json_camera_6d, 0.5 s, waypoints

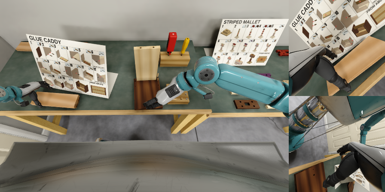R 60 12 536, -24 13 96, -82 50 -27, 96, tips 15 -12 123, 21 106 124, 4 106 125. L -545 1 690, 0 47 88, -9 88 -46, 96, tips 15 12 123, 21 -102 125, 4 -107 125. Base. Head 0 62. Camera 1475, 0 -47 -88
{"right": {"position": [0.060, 0.012, 0.536], "rotation": [0.518, 0.855, 0.016, -0.822, 0.503, -0.267], "gripper": 0.096, "thumb": [0.015, -0.012, 0.123], "index": [0.021, 0.106, 0.124], "middle": [0.004, 0.106, 0.125]}, "left": {"position": [-0.545, 0.001, 0.690], "rotation": [0.996, 0.077, -0.041, -0.088, 0.881, -0.464], "gripper": 0.096, "thumb": [0.015, 0.012, 0.123], "index": [0.021, -0.102, 0.125], "middle": [0.004, -0.107, 0.125]}, "base": [0.000, 0.000, 0.000], "head": [-0.001, 1.081]}

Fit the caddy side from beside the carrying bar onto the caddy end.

{"right": {"position": [0.060, 0.012, 0.536], "rotation": [0.518, 0.855, 0.016, -0.822, 0.502, -0.267], "gripper": 0.096, "thumb": [0.015, -0.012, 0.123], "index": [0.021, 0.106, 0.124], "middle": [0.004, 0.106, 0.125]}, "left": {"position": [-0.543, 0.018, 0.720], "rotation": [0.996, 0.077, -0.042, -0.088, 0.881, -0.465], "gripper": 0.096, "thumb": [0.015, 0.011, 0.124], "index": [0.021, -0.104, 0.125], "middle": [0.004, -0.105, 0.125]}, "base": [0.000, 0.000, 0.000], "head": [-0.002, 1.080]}
